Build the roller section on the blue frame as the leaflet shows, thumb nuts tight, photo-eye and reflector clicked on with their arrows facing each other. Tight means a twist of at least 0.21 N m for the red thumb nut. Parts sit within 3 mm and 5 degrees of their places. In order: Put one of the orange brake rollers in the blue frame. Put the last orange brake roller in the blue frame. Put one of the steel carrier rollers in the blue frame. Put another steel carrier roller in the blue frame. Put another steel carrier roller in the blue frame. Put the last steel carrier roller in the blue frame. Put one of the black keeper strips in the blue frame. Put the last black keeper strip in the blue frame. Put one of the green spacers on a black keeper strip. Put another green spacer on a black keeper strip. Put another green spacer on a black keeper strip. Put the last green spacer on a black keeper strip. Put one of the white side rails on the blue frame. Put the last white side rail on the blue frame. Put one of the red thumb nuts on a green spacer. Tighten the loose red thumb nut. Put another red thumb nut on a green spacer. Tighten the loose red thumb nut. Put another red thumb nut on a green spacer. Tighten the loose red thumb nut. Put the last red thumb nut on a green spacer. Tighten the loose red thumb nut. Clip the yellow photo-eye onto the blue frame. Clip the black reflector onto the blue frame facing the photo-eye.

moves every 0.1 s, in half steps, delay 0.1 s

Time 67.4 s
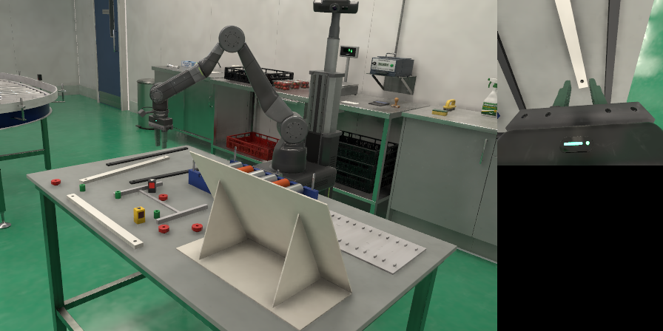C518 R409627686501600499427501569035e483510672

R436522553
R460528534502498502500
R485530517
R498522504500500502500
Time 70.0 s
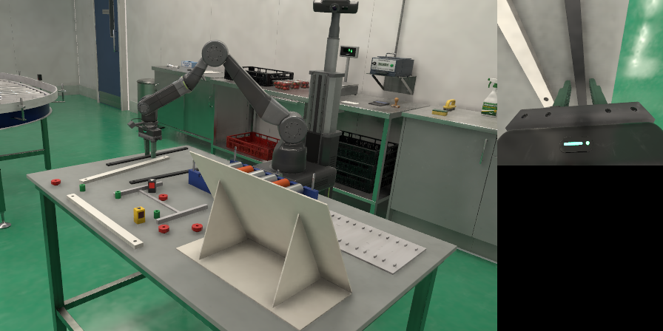C518 R397642696500600500427500568035e468525678

hold
hold
hold
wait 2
R504478500
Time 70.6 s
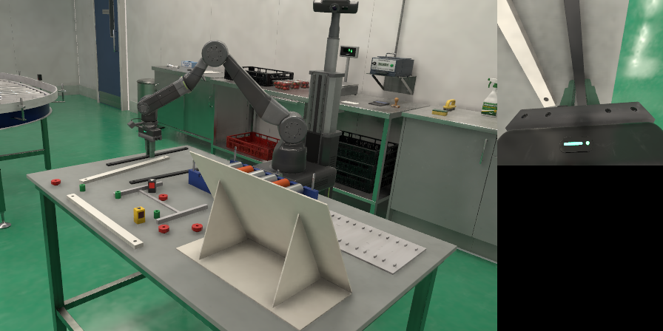C518 R397642696500600500427500568018e467525678

R506456496500498500500
R515432483500494500500
R526418467500488500500
R542422448500480500500
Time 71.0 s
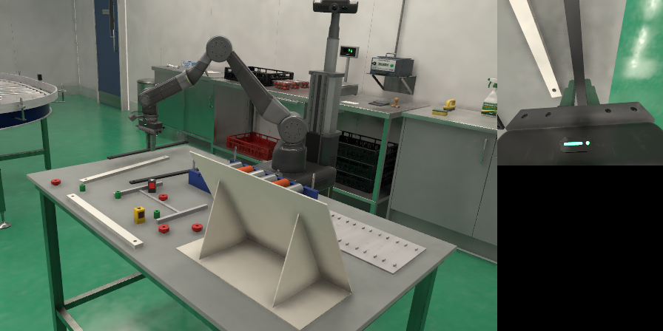C518 R399631693500600500425500566018e472520677

R555438435500476500500
R561454425500472500500
R564466421500470500500
R566476419500470498500
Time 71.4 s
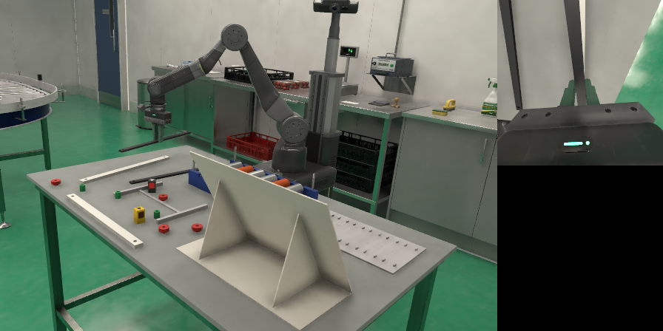C518 R411619678500600500413500550018e485508670

R568480419500468498500
R566480417498468500500
R566480417498470500500
R568480419500470500500
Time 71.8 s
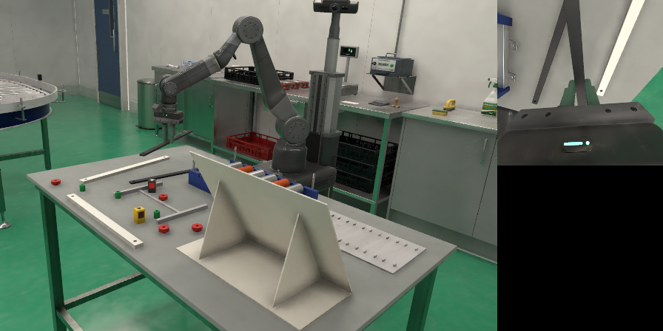C518 R425614660500600500404500528018e498501663

R568480419500468500500
R566480417500468500500
R566480417498468498500
R566480419498470498500
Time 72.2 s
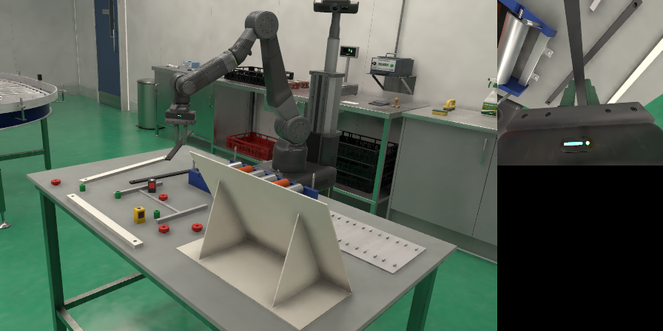C518 R440611642500600501400500504018e510496658

R566482419500470500500
R566482417500468500500
R566480417498468500500
R566480419498470498500
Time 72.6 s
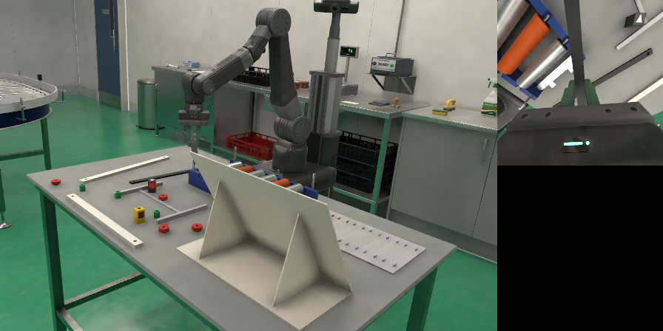C518 R454607624500600501402500480018e521493655

R566480419500470498500
R566482417500468500500
R566482417498468500500
R564480419498468498500
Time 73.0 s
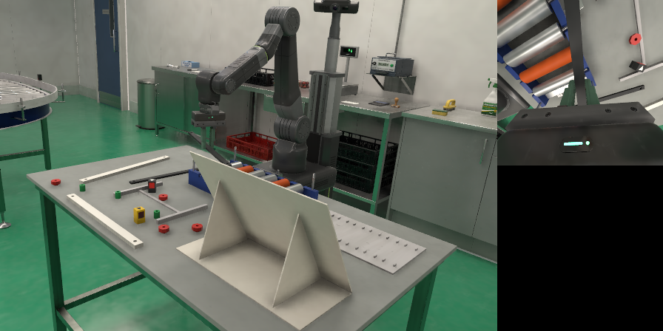C518 R469603606499600501410500457018e529492652

R564482419500470498500
R564492419500470498500
R560504423498472500500
R545526440498478500500
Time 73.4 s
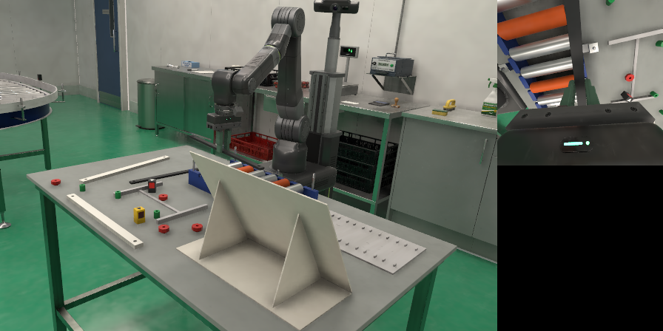C518 R483601588500600501422501438018e533492648

R530542461500486498500
R513544481500492498500
R504536496
R502520502
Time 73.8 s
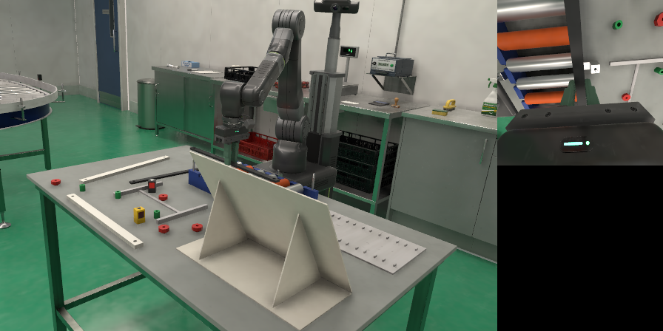C518 R488609581500600501428501430018e533495640

hold
hold
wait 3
R498498504
hold
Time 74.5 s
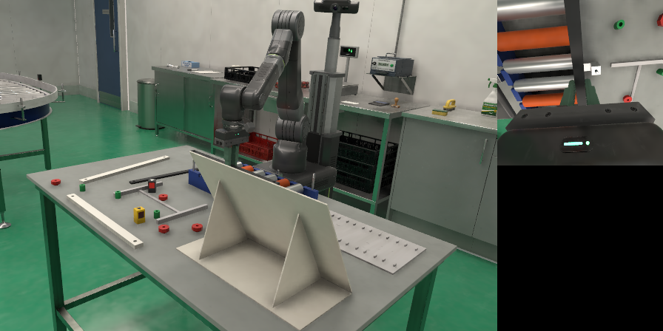C518 R489611581500600501428501430018e533495639

hold
hold
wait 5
R500506502498500502500
R500512502
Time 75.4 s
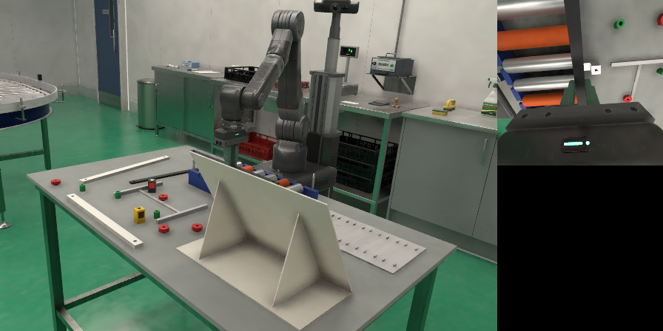C518 R488611581500600501428501430018e533495639

R500514502
R500514502
R500518502
R500520502
